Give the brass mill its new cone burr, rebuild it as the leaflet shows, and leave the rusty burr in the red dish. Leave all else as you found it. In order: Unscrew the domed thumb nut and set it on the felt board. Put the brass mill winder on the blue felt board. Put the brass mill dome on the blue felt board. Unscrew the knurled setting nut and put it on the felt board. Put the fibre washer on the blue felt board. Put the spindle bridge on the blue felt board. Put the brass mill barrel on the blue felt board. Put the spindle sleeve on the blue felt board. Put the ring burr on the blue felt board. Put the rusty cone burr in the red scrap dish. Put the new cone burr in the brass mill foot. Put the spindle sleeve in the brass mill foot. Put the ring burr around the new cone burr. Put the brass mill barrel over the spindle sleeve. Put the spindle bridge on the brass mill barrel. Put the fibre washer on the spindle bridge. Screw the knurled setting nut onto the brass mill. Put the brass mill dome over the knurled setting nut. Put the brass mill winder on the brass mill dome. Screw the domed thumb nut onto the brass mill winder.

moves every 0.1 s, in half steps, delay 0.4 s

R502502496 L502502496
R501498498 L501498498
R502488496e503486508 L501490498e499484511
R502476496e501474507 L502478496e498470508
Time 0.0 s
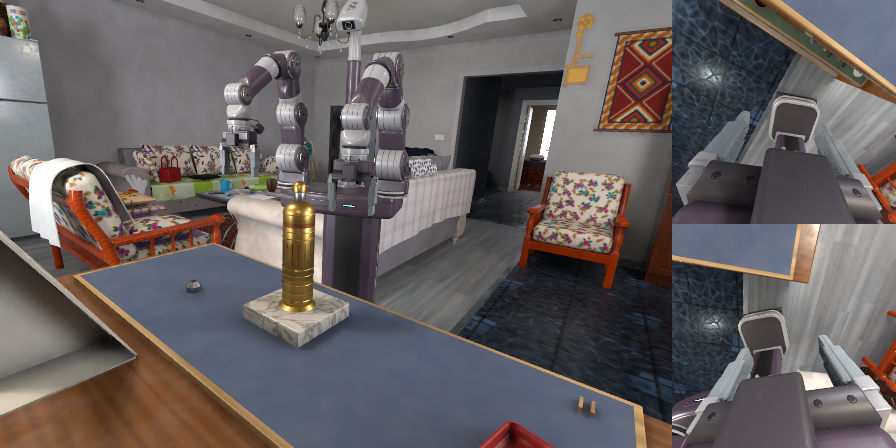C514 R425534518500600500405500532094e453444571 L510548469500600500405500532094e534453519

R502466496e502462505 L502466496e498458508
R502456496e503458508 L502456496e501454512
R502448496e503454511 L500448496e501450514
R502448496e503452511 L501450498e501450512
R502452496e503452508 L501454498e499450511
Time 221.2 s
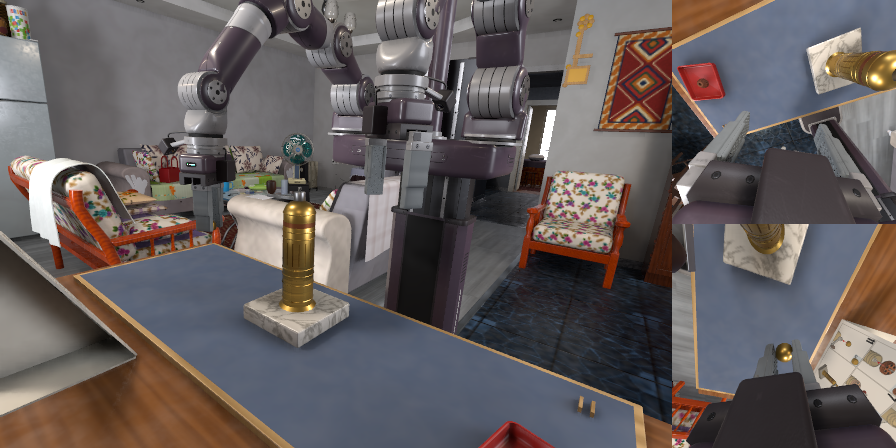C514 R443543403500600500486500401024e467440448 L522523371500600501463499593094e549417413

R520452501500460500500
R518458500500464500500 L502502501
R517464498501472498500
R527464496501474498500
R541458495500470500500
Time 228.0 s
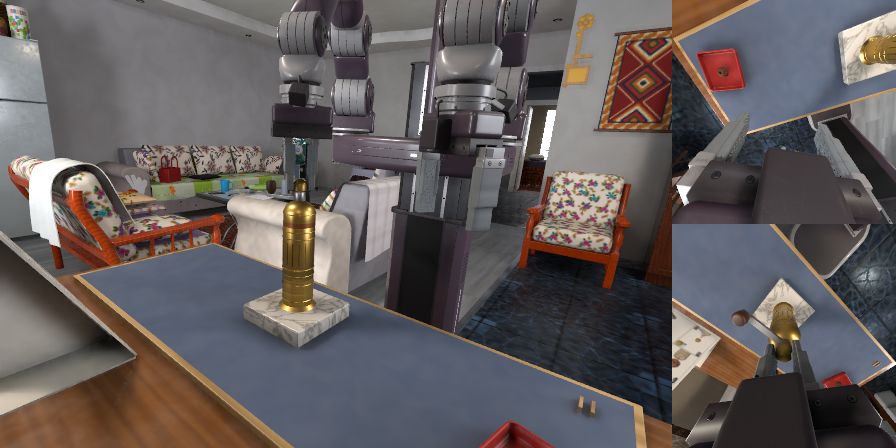C514 R484523396500600500600500509024e493422450 L537526361500600500462500593094e557418406

R501506503500488500514
R499504502500450500500
R498500504500412500500
R499500506500390500500
R499500506498386499500
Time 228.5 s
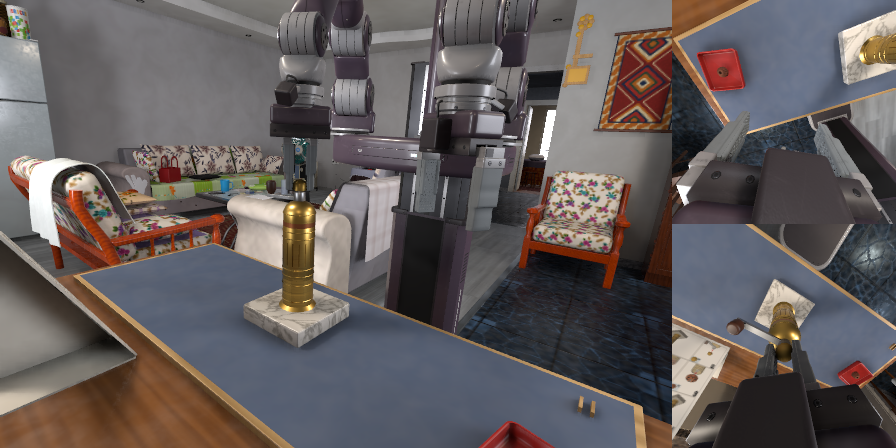C514 R484524396500600500600500505036e493422450 L537526361500600500462500593094e557418406

R500502504501386498500
R498502504501386498500
R499502502500386500500
R499500502500386500500
R500500504500386500500
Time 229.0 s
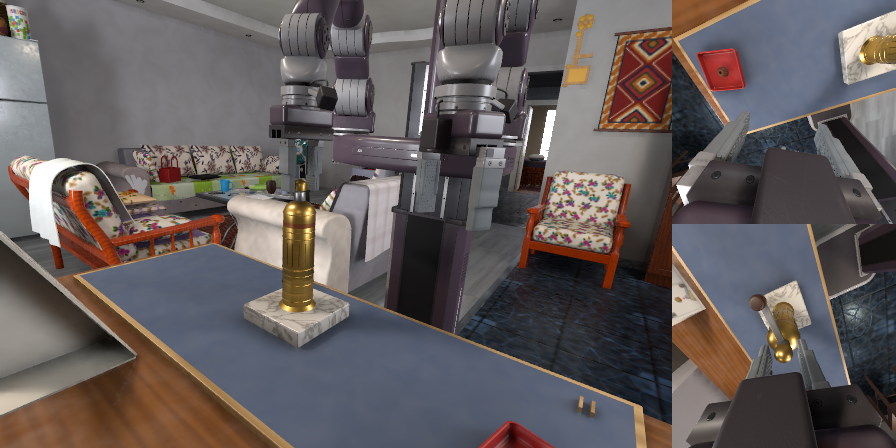C514 R484524396499600500571501571038e493422450 L537526361500600500463500593094e557418406

R500500504500388500500
R498502504500388500500
R498502504500386500500
R498502504501386498500
R499502502501386498500
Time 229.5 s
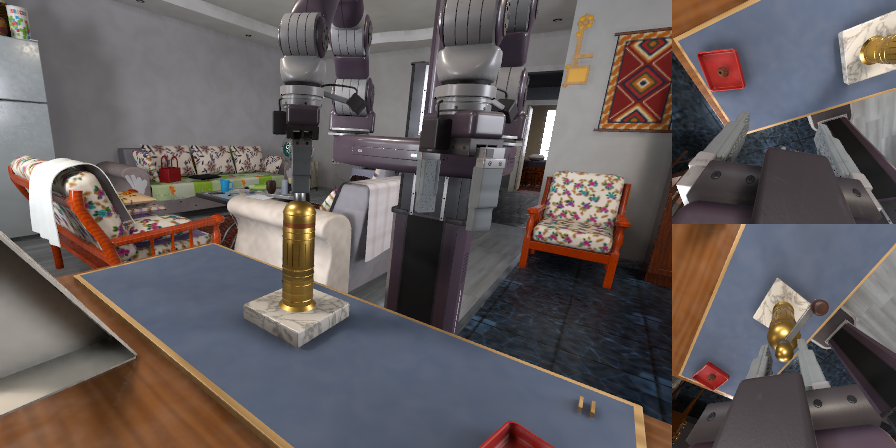C514 R484524396500600500466500594038e493422450 L537526361500600500462500593094e557418406

R499502502500386500500
R500502504500386500500
R500500504500386500500
R498500504500386500500
R498500504498386499500
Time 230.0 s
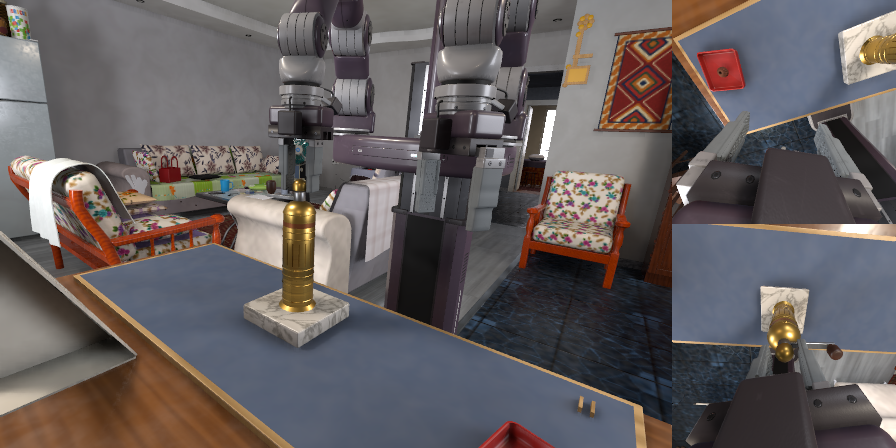C514 R484524396500600500405500530038e493423450 L537526361500600500462500593094e557418406

R498502504498386499500
R498500504500386500500
R498500504499388502500
R501500503500388500500
R501502503500386500500
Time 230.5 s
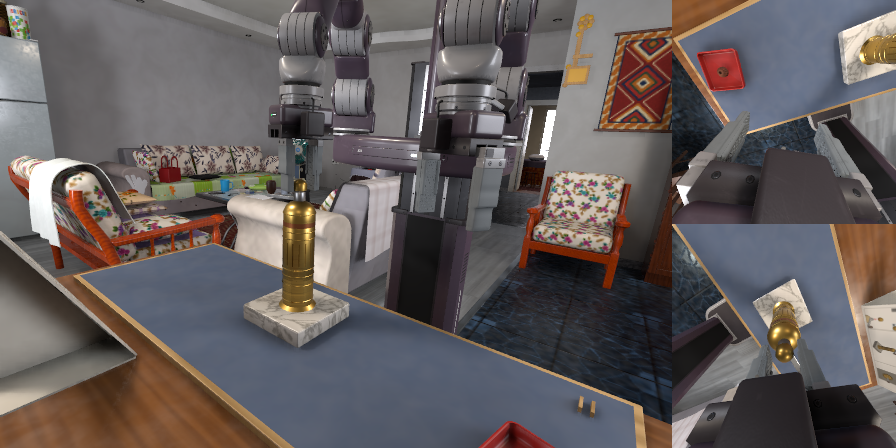C514 R484524396500600500425500434038e493423450 L537526361500600500462500593094e557418406

R498502504500386500500
R498500504498386499500
R498500504498386499500
R500500504500394500500
R500502504500432500500
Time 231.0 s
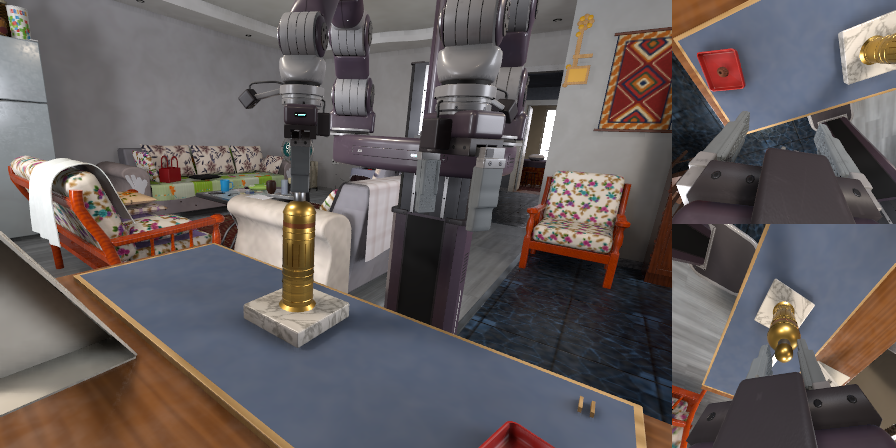C514 R484524395500600501517501402038e493423450 L537526361500600500462500593094e557418406

R498502504500474500500
R498502504
R498500504500500500481
hold
hold
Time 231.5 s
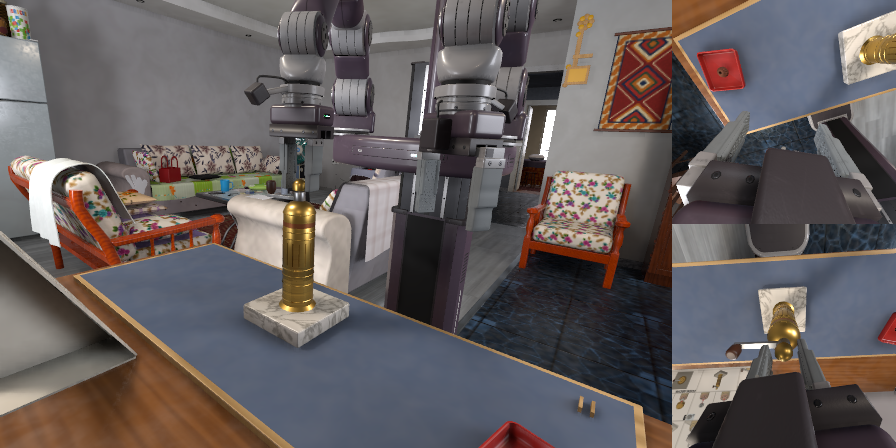C514 R484523395500600500588500452038e493423450 L537526361500600500462500593094e557418406

hold
R500502504498508499500
R500502504498546499493
R500502504500588500504
R500502504500610500500
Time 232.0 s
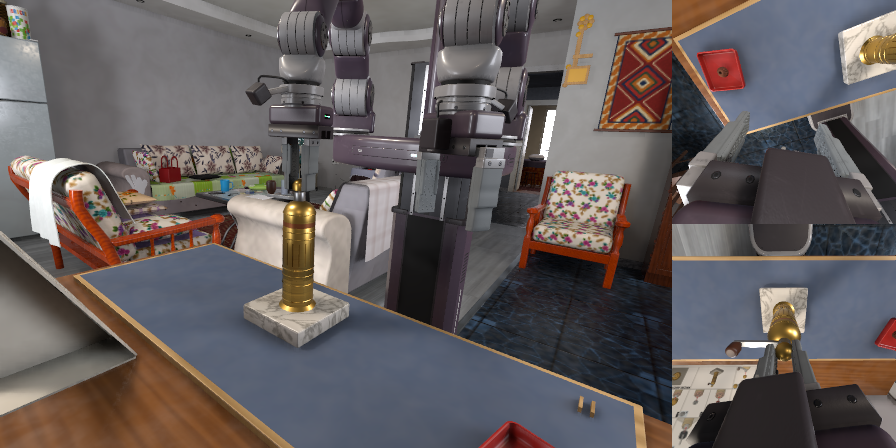C514 R484523395500600500589500454023e493423450 L537526361500600500462500593094e557418406

R500502504500612500500
R501502503500614500500
R501502503500614500500
R501502503500614500500
R501502503500614500500
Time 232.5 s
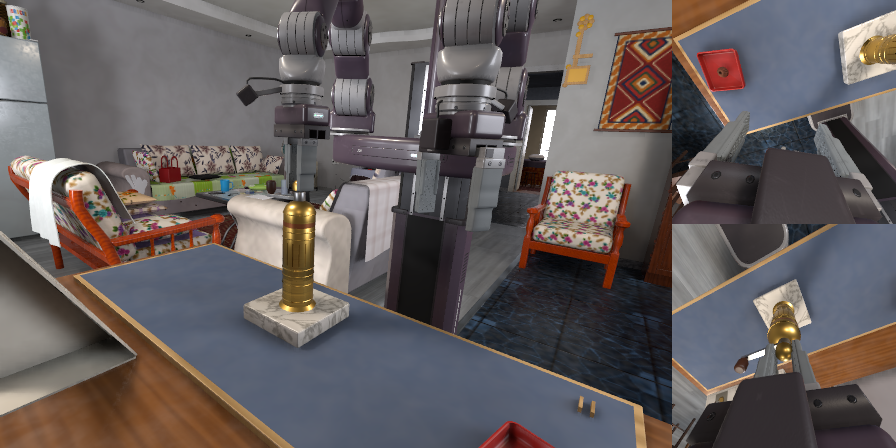C514 R484523395500600500545500411023e493423450 L537526361500600500462500593094e557418406

R501502503500616500500
R501502503498616499500
R501502503498614499500
R499502502500614500500
R501502503500614500500
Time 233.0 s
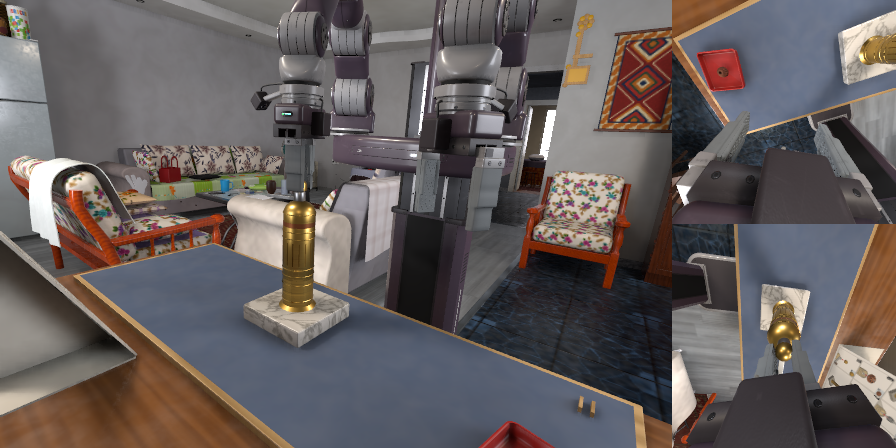C514 R484524396500600500447500415023e493423450 L537526361500600500462500593094e557418406

R501502503498614499500
R501502503498614499500
R501502503500614500500
R499502502500614500500
R499502502498614499500
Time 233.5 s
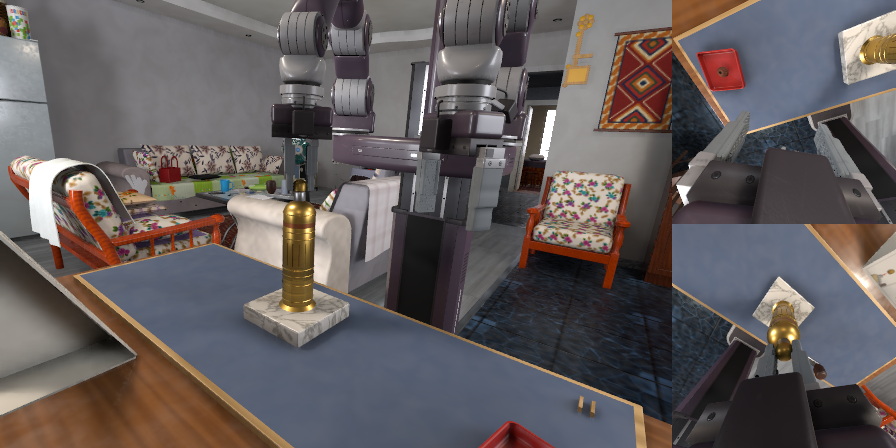C514 R484524396500600501400500492023e493423450 L537526361500600500462500593094e557418406

R498502504498614499500
R498502504500614500500
R498502504500614500500
R498502504500614500500
R498502504500614500500
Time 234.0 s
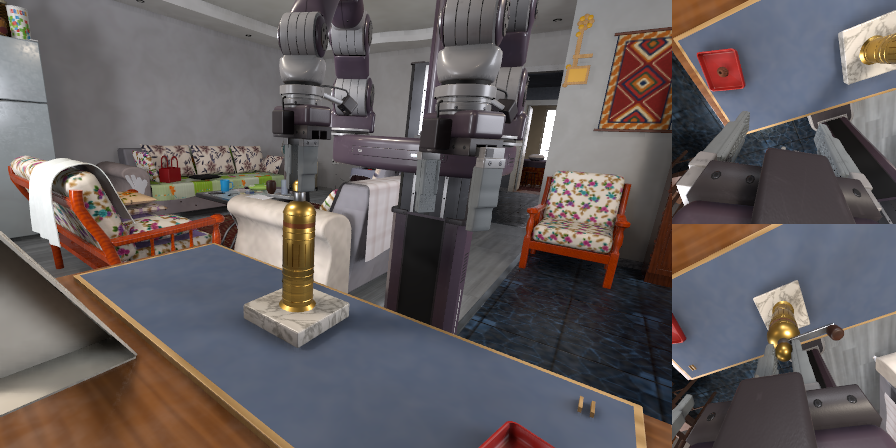C514 R484524396500600500441500581023e493423450 L537526361500600500462500593094e557418406

R498502504500614500500
R498502504500614500500
R498502504500614500500
R498500504500614500500
R498500504500608500500
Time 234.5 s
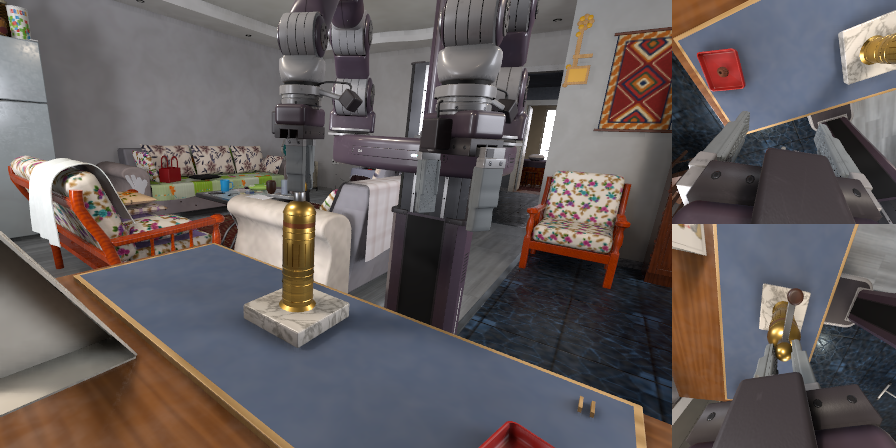C514 R484524396500600500548500588023e493423450 L537526361500600500462500593094e557418406

R498500504500570500500
hold
hold
hold
hold
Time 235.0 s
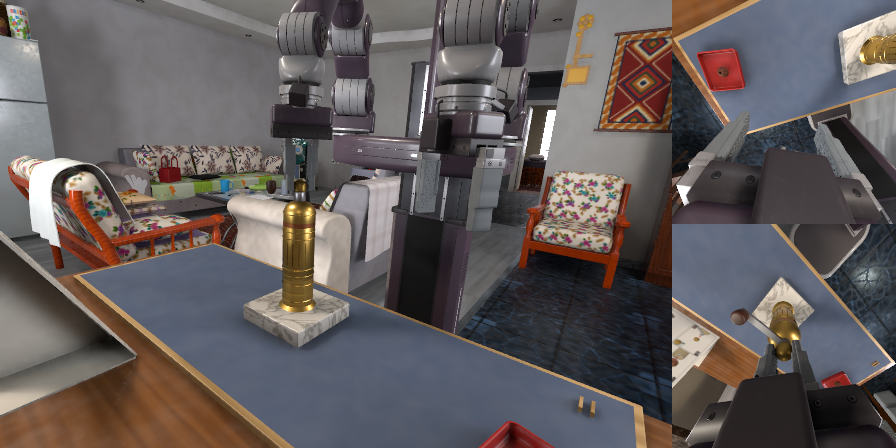C514 R484524395500600500600500509023e493423450 L537526361500600500462500593094e557418406

R498500504500498500514
R498500504500488500500
R500502504500450500500
R500502504500410500500
R500502504500390500500
R500502504500388500500
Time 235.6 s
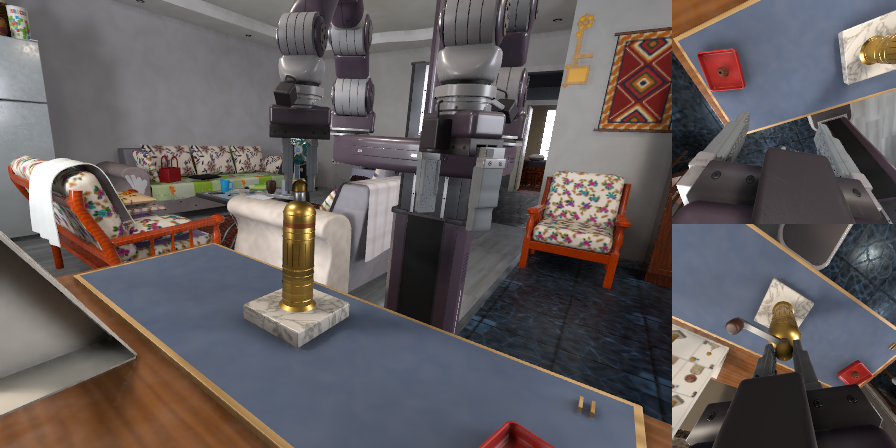C514 R484524395500600500600500505037e493423450 L537526361500600500462500593094e557418406

R500502504500386500500
R500502504500386500500
R498502504500386500500
R498502504500386500500
R498502504498388499500
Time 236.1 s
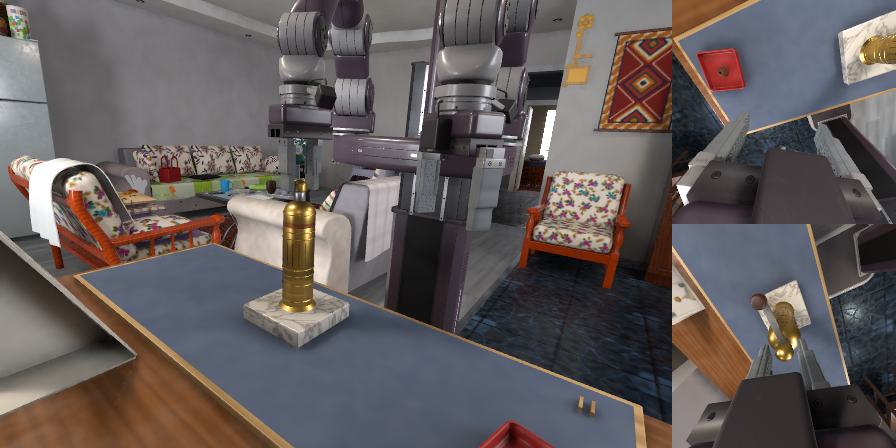C514 R484524396500600500571500571037e493423450 L537526361500600500462500593094e557418406

R500502504501386498500
R500502504500386500500
R499500502500386500500
R498500504500388500500
R498500504500388500500
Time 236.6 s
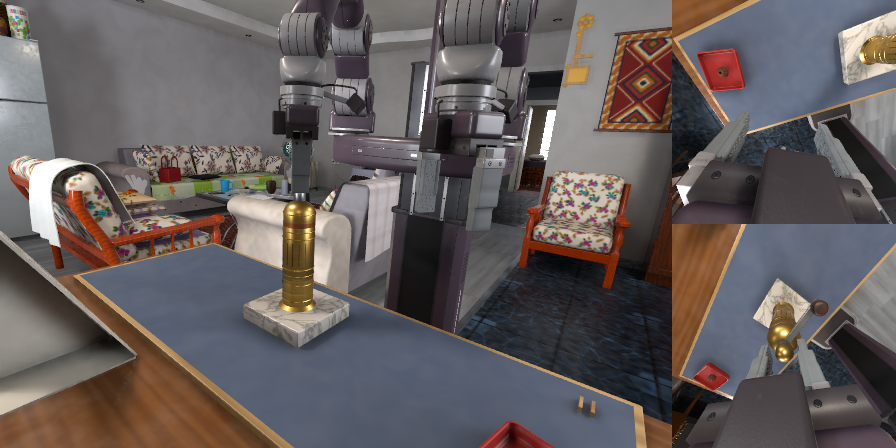C514 R484524396500600500466500594037e493423451 L537526361500600500462500593094e557418406

R498502504500386500500
R498502504500386500500
R500502504500386500500
R500500504500388500500
R498500504500388500500
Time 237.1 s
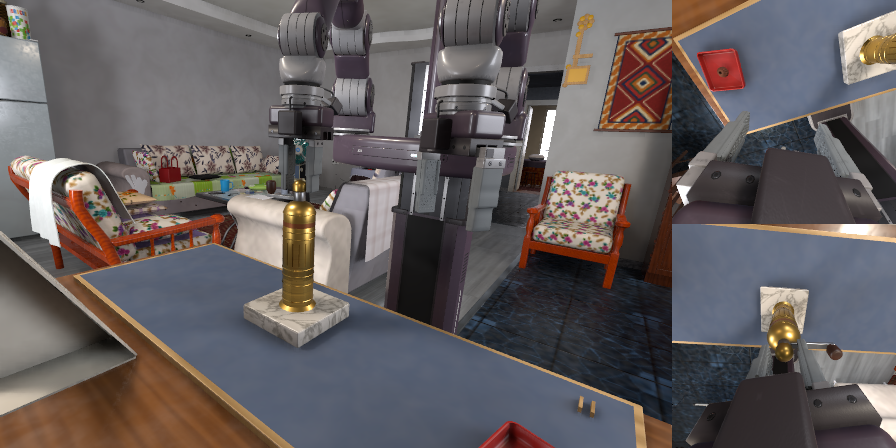C514 R484524396500600500405500530037e493423451 L537526361500600500462500593094e557418406

R498500504500388500500
R498502504500384500500
R500502504500386500500
R500500504500386500500
R498500504500388500500
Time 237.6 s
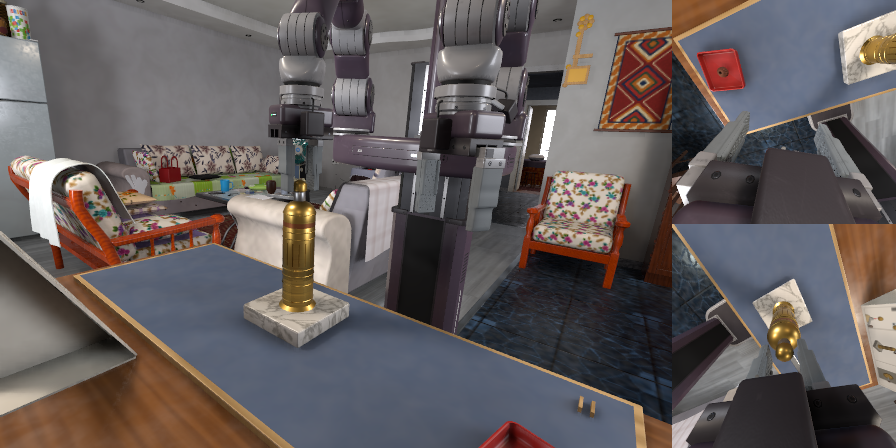C514 R484524396500600500424500435037e493423451 L537526361500600500462500593094e557418406

R498502504500386500500
R498502504498386499500
R501502503498386499500
R500500504500394500500
R500502504500432500500
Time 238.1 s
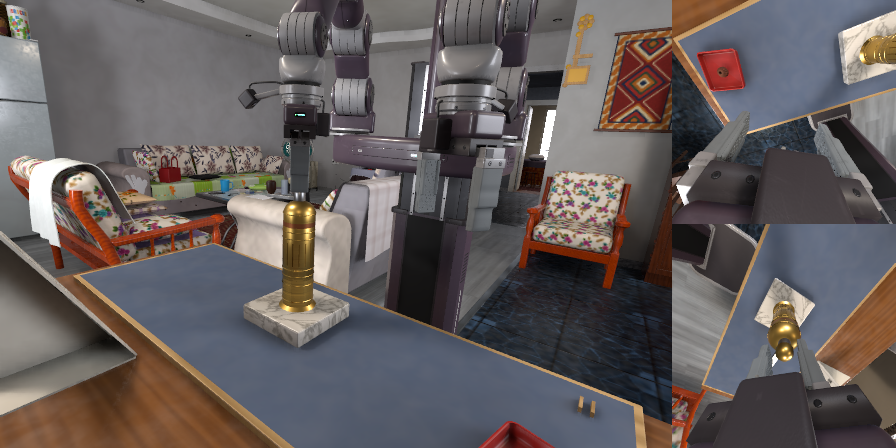C514 R484524396500600500517500401037e493423451 L537526361500600500462500593094e557418406

hold
R498502504500496500500
R498500504500500500482
hold
hold
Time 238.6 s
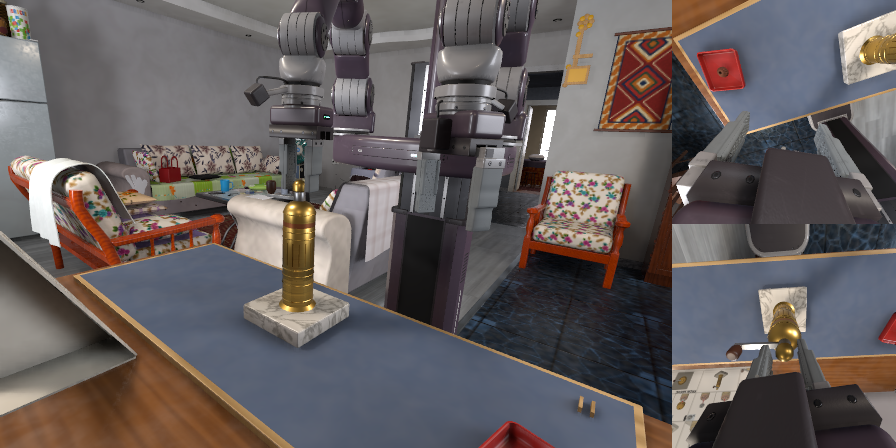C514 R484524396500600500588500452037e493423451 L537526361500600500462500593094e557418406

R498502504500500500492
R498502504500508500500
R498502504500546500500
R498502504500588500500
R498502504500610500500
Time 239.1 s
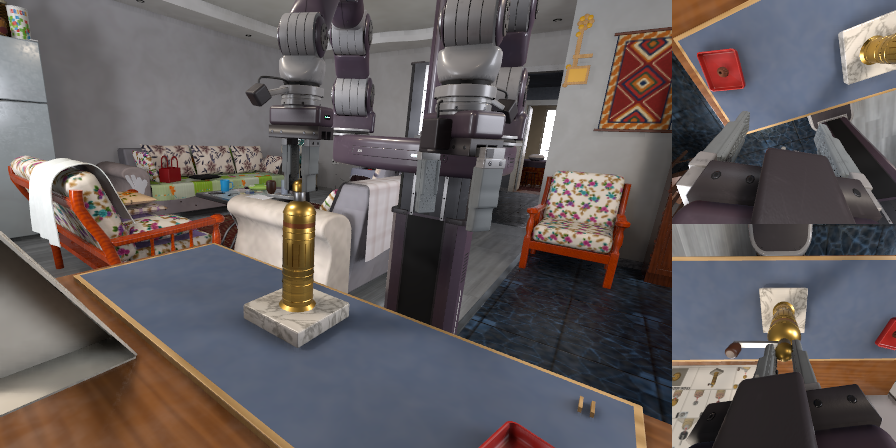C514 R484524396500600500589500454024e493423451 L537526361500600500462500593094e557418406

R498502504500612500500
R498502504500614500500
R498502504500614500500
R498502504500616500500
R499502502500614500500
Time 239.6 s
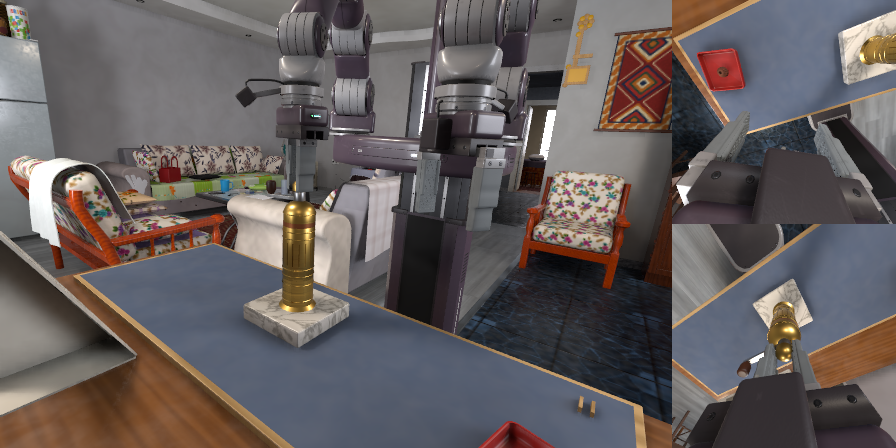C514 R484524396500600500545500411024e493423451 L537526361500600500462500593094e557418406

R499502502500614500500
R498502504500614500500
R499502502500614500500
R501502503500614500500
R501502503500614500500
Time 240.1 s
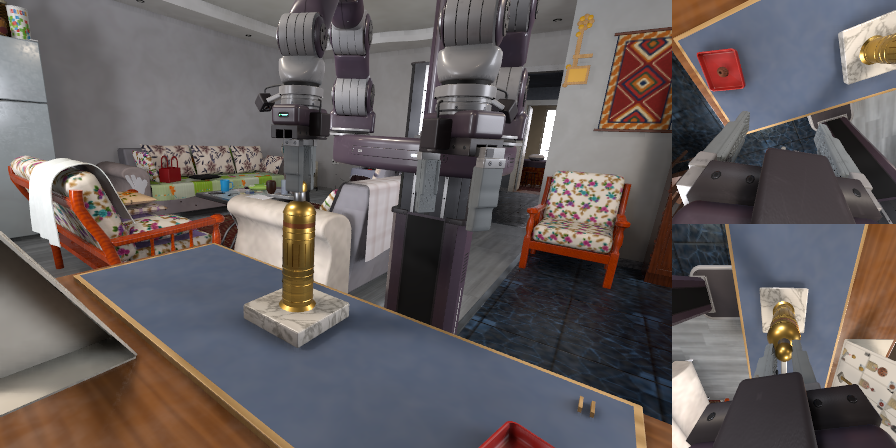C514 R484524396500600500447500415024e493423451 L537526361500600500462500593094e557418406

R499502502500614500500
R498502504500614500500
R498500504500614500500
R499500502500614500500
R499500502500614500500
